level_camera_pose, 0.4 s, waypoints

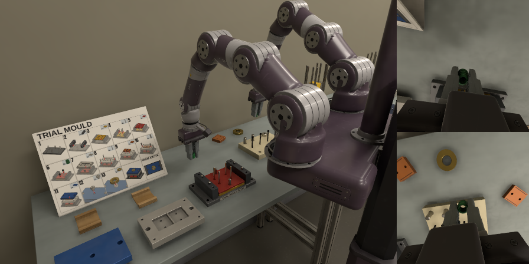R 263 507 1213, -8 99 13, 83 -1 56, 19. L -50 559 923, -1 100 0, 83 1 56, 19. Base. Camera 644, -2 44 90, 100 5 0
R566627553492599513583499556019 L487640481499600500583501556019 B500500500

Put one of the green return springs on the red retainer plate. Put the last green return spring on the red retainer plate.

R558627517500600500583500556016 L500636471500600500583500556016
